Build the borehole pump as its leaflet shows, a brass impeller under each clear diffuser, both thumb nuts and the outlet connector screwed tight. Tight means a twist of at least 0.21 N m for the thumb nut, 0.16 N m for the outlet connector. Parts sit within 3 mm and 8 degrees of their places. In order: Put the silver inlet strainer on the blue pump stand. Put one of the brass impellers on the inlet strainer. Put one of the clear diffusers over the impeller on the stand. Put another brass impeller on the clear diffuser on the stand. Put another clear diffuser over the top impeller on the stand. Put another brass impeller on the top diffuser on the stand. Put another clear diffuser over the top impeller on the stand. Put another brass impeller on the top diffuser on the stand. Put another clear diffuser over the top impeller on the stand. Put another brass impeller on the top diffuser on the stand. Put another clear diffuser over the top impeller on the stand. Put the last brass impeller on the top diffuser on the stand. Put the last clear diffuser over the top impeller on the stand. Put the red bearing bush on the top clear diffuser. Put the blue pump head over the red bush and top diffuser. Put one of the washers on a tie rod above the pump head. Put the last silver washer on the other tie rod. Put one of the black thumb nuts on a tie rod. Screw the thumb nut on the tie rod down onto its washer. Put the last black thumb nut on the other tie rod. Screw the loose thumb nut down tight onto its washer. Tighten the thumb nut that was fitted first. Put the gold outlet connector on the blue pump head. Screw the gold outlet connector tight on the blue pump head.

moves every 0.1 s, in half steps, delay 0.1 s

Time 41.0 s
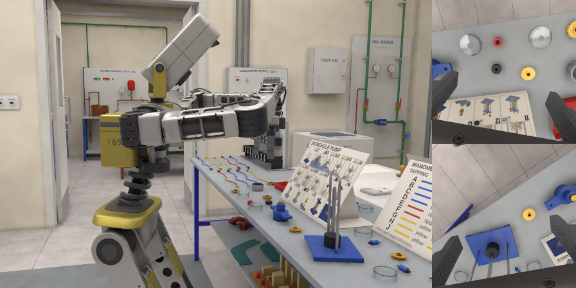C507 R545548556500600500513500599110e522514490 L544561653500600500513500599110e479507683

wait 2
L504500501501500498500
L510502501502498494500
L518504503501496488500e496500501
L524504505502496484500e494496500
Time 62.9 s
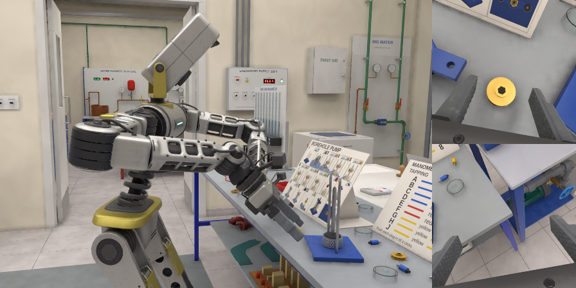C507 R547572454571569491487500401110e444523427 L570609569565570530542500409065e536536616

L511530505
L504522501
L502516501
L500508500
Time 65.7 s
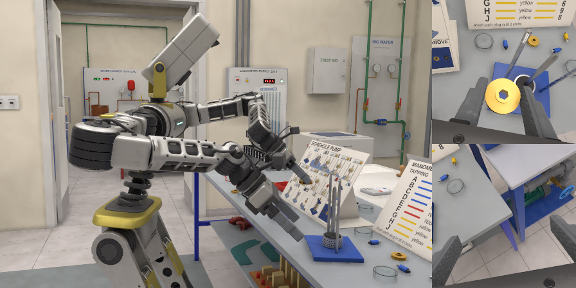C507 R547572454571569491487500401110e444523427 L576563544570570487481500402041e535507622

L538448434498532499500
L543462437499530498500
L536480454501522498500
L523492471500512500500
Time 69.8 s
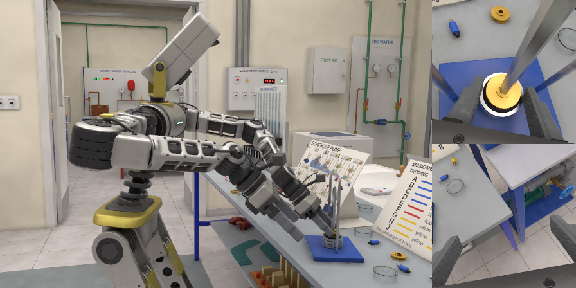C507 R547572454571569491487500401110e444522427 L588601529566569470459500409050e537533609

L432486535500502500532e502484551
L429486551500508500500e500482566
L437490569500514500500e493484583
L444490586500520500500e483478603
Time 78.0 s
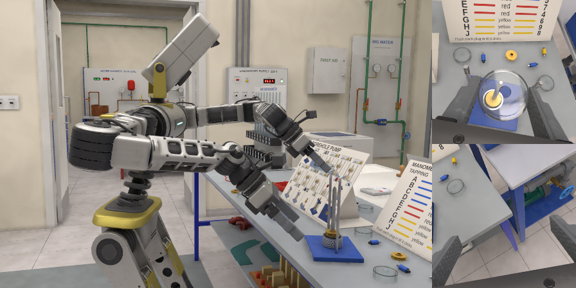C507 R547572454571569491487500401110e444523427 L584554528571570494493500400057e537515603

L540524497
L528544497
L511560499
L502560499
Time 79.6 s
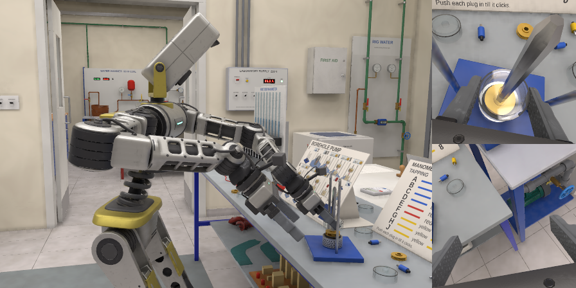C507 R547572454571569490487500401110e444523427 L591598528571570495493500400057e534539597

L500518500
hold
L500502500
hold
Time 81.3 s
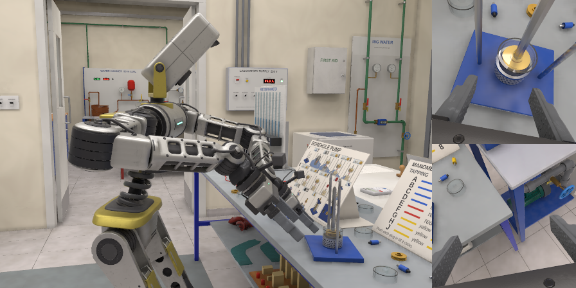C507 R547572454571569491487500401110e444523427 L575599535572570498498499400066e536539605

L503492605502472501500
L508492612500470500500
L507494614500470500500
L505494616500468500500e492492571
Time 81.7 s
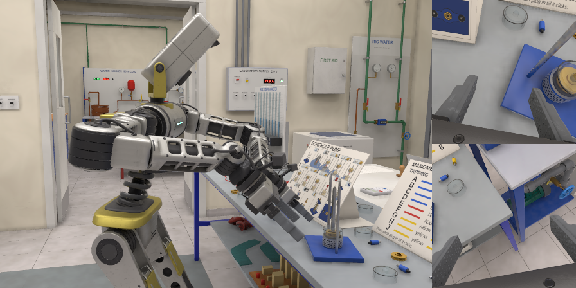C507 R547572454571569491487500401110e444523427 L576597559571570513519499402066e535538621

L505494616500468500500e489490570
L505492616502470501500e486486573
L503494615502470501500e480492569
L499498614502470501500e476492568
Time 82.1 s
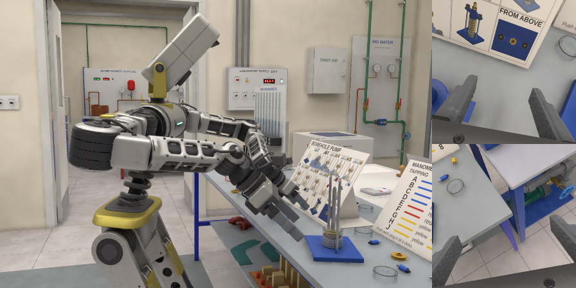C507 R547572454571569491487500401110e444523427 L576595584566570529541500409066e532536636

L495502613500470500500e473492567
L489504613500470500500e468492568
L483508612500470500500
L479512610502472501500
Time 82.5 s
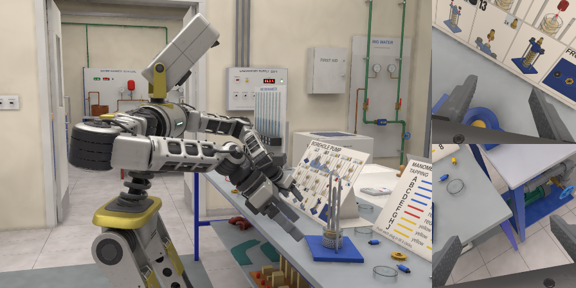C507 R547572454571569491487500401110e444523427 L574596609557570543560499420066e525534651

L475514611502472501500
L473514611500472500500
L471516608500472500500
L471518608500472500500e453490547
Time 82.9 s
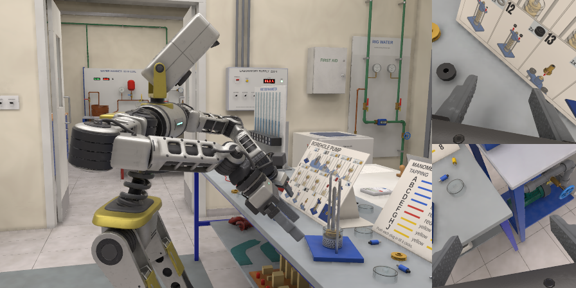C507 R547572454571569491487500401110e444523427 L568600633547570554576500435066e515534664

L471516608500472500500
L471514608500472500500
L472516604502474501500
L473516596502474501500
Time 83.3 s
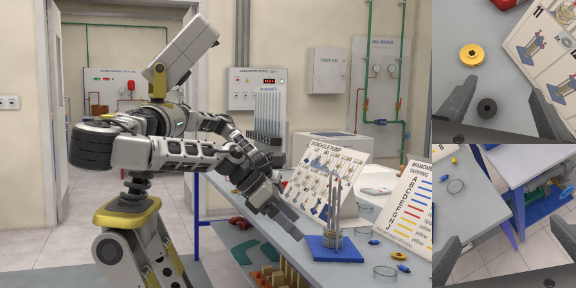C507 R547572454571569491487500401110e444523427 L562603657535569563587500452066e504532673

L478512579500478500500
L485508554500486500500
L492504529500494500500
L497500510500498500500
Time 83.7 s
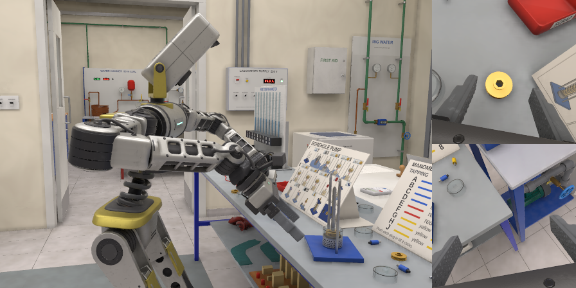C507 R547572454571569491487500401110e444523427 L558605669528569566592500462066e498532677

hold
hold
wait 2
L502506507
L506514514
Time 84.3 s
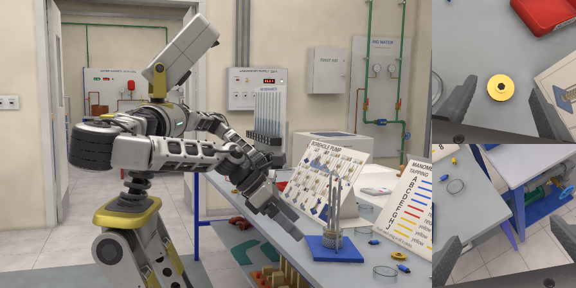C507 R547572454571569491487500401110e444523427 L559605670527569567593500462066e498532677

L507526521
L509534521
L506532516
L504526507
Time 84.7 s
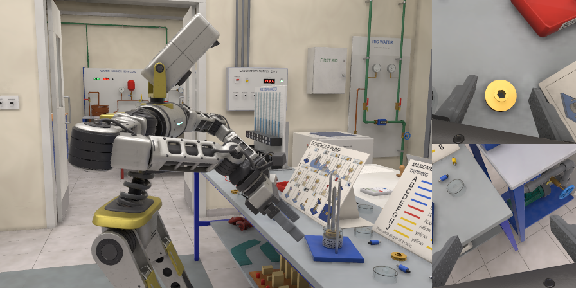C507 R547572454571569491487500401110e444523427 L560612674527569567593500462066e499533676

L501520502
L500512500e507498496
hold
hold
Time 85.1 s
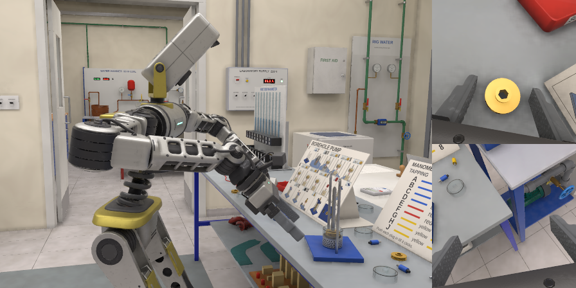C507 R547572454571569490487500401110e444523427 L560615674527569567593500462066e500534675

hold
L500500500500500500467
hold
hold
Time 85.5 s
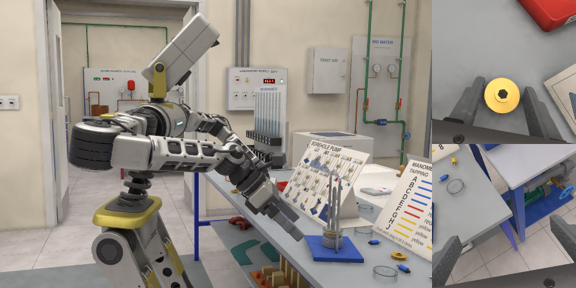C507 R547572454571569491487500401110e444523427 L560615674527569567593500462041e500534675

hold
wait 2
L500486500
L499470498500502500500
L501454484500504500500
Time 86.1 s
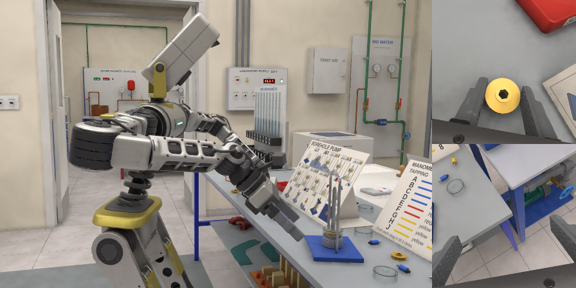C507 R547572454571569491487500401110e444523427 L560612674528569566592500462041e499533676

L503444461500508500500
L503448432499514502500
L505456408502520501500
L505462395502522501500
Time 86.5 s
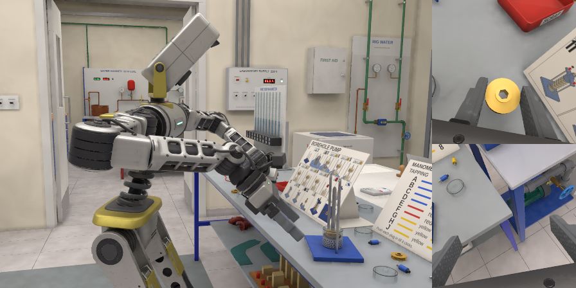C507 R547572454571569490487500401110e444523427 L561601660534569563588500452041e500531675

L506462391500522500500e543496475
L505462393500524500500e546494469
L505462393500524500500e551498460
L504462391500522500500
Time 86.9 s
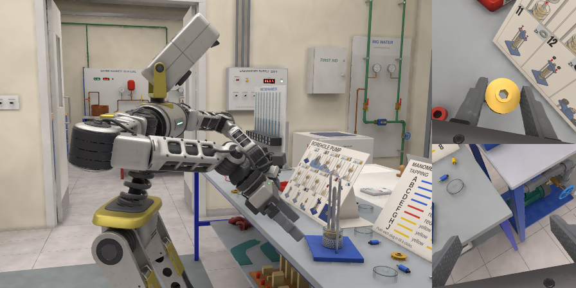C507 R547572454571569490487500401110e444523427 L562592637545569556578500437041e510530669

L504460391500522500500
L505460393500524500500e553492444
L508462392500524500500e558472435
L512462391500522500500e561448424
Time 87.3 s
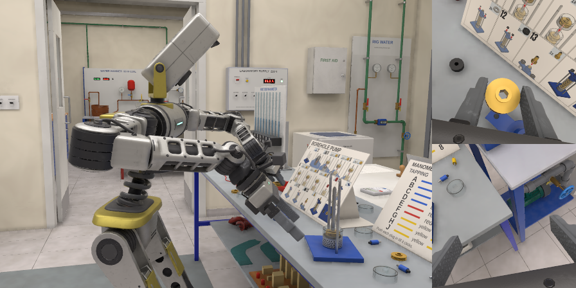C507 R547572454571569490487500401110e444523427 L563584613554569548566500425041e523528656

L516462392500522500500e553438417
L520462393500522500500e543452423
L524464394498522501500e532470424
L526464393498522501500
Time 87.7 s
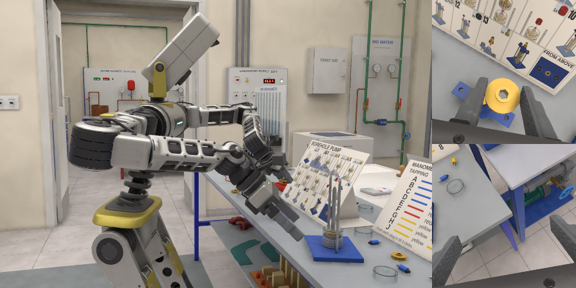C507 R547572454571569490487500401110e444523427 L567575589561570538552500415041e533518638

L528462394500522500500
L530462394501524498500
L532464395498524499500
L532464395498522499500
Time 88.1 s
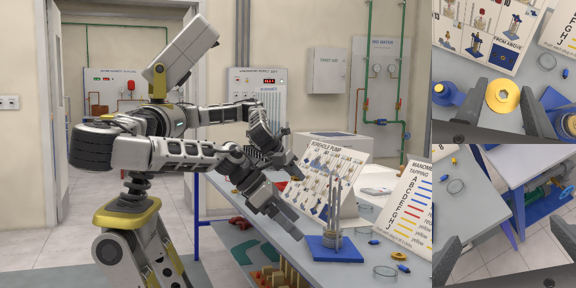C507 R547572454571569490487500401110e444523427 L574567566566570527537501407041e537515622

L530462394500522500500
L530462394501522498500
L530464396499522498500e496480428
L528464400498522499500
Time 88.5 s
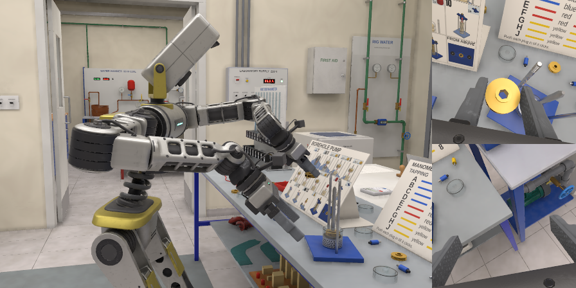C507 R547572454571569490487500401110e444523427 L580560543570570516522500402041e537511605

L526468410500520500500
L519478435500514500500
L513486460499510498500
L507492483
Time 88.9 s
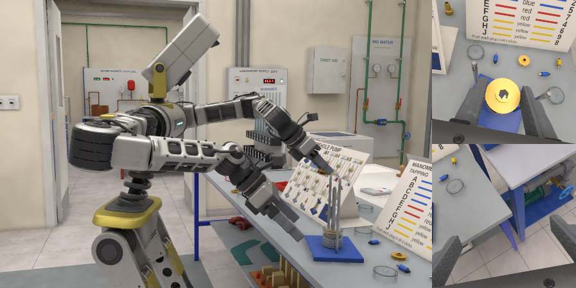C507 R547572454571569490487500401110e444523427 L585554528571570508511500401041e535510595

hold
hold
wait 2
L512504501
L524510503500498500500
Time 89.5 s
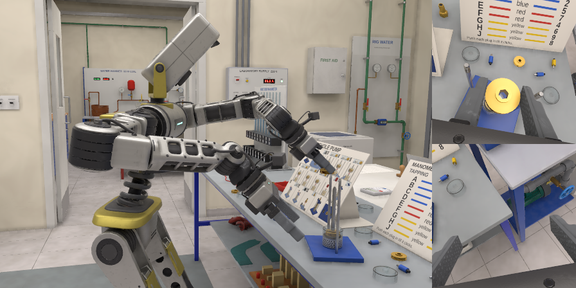C507 R547572454571569491487500401110e444523427 L585554527572569507510500401041e535510594

L530522504
L528534504
L518542503
L506544500
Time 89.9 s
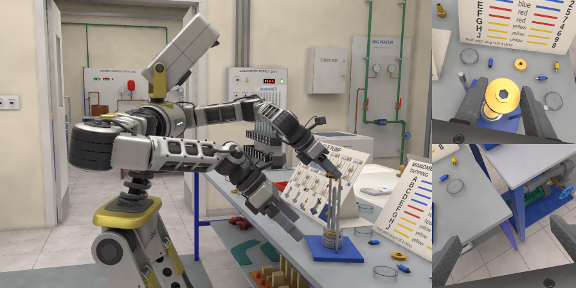C507 R547572454571569490487500401110e444523427 L591560528572569508511500401041e535514594

L500536500
L498532499
L500542500
L500556500
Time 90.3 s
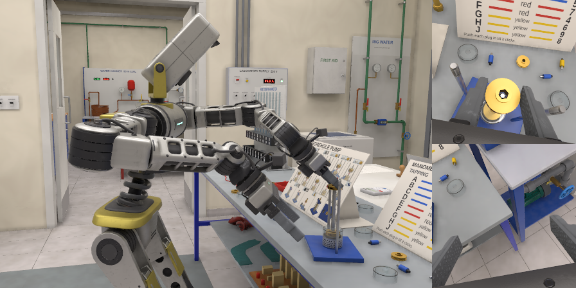C507 R547572454571569490487500401110e444523427 L591568528572569508511500401041e535519593

L500566500
L500570500
L500570500
L500570500
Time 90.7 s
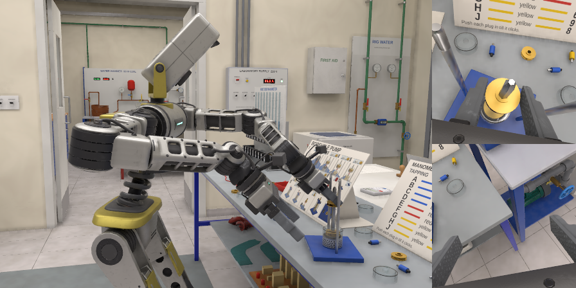C507 R547572454571569490487500401110e444523427 L591583528572569508511500401041e535527591

L500560500
L500546500
L500530500
L500516500
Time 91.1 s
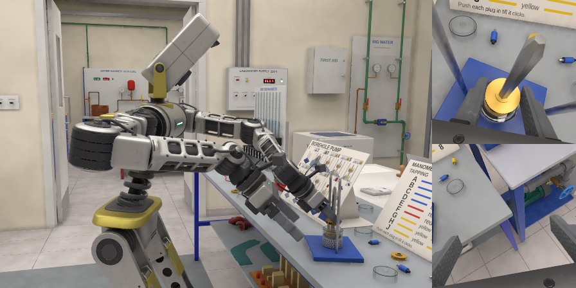C507 R547572454571569490487500401110e444523427 L591595528572569508511500401041e534533589

L500506500
hold
hold
L500500500500498500514
L500500500500498500509
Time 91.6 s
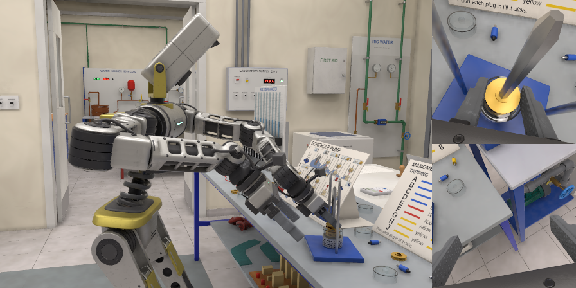C507 R547572454571569491487500401110e444523427 L591596528572569508511500401041e533534589

hold
hold
R505504504500500500472 L492500500
R516508509 L480498498
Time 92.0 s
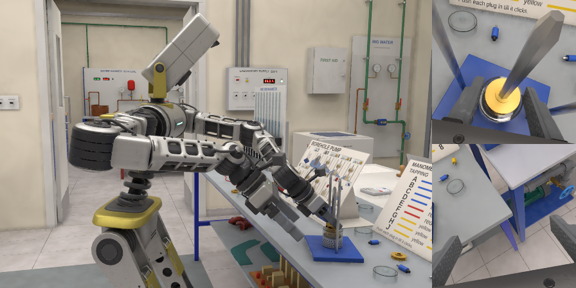C507 R547572454571569490487500401110e444523427 L591596528572569509512500401050e533534589

R536518519 L462492495
R557530527500502500500 L440488493
R573540535 L434486500e505482512
R584544542500502500500 L444486515502502501500
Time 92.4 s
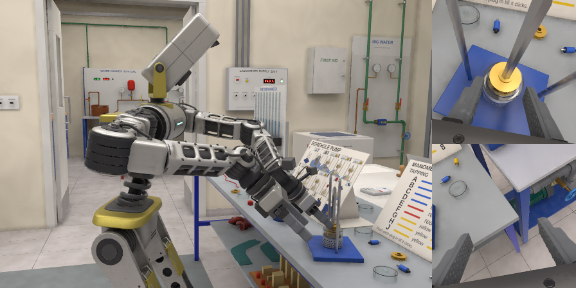C507 R556577459571570490486500401082e459527428 L581594527572569508512500401050e534532591

R587546544500504500500 L463486542502504501500
R587546544e600524535 L482484570499504502500
R587544545e596528544 L493484591499504502500
R589542544501502498500e590530550 L496482601500506500500
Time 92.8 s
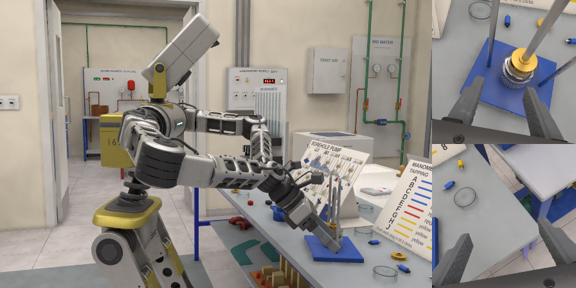C507 R575587468571570489485500401082e481534435 L574590538572569506509500400050e537527605

R587546544 L497480605502506501500
R587546544500502500500 L497480605502506501500
R584544542500502500500 L497480605500506500500e481468609
R580540539 L497480607500506500500
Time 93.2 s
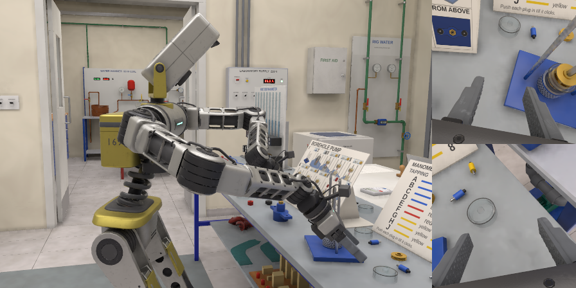C507 R595598478570570488483500401082e499540449 L573586560572569503503500400050e536521629

R564534531499502498500 L495480605500506500500
R542524520 L495480605501506502500
R524510511500502500500 L495480605502506501500e436480607
R510502503 L496480603500506500500e424482605
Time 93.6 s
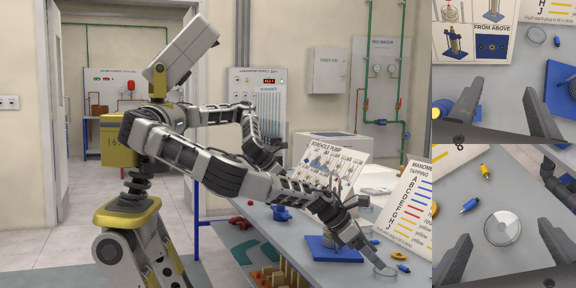C507 R607604484571569487482500402082e507544460 L572582584572570499499500400050e524516654

L496480603500508500500e411492601
L495478605500508500500e398496594
L495480605500506500500e392510581
L496480603500506500500e384528573
